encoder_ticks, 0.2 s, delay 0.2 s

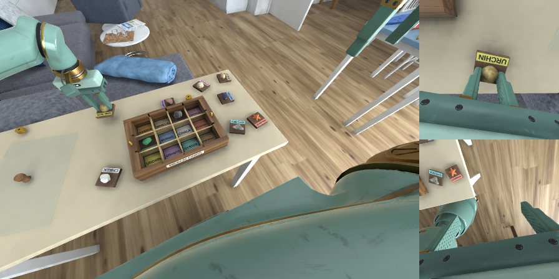R joints 40 129 -14 114 164 -110 46, 336 -461 1085, 0 0 -100, 0 -100 0, 110. L joints 109 19 -107 54 -106 96 -8, 664 181 856, 0 1 -100, 22 97 1, 29. Torso joints 213. Base. Camera 185 -27 1229, 46 -20 -86, -40 -92 0
2507,3514,1888,3347,3911,796,2569,110,3288,2259,826,2664,838,3144,1954,29,213,0,0,2048

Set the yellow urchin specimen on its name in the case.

2508,3515,1887,3347,3911,796,2570,110,3342,2296,831,2778,834,3176,2032,24,213,0,0,2048
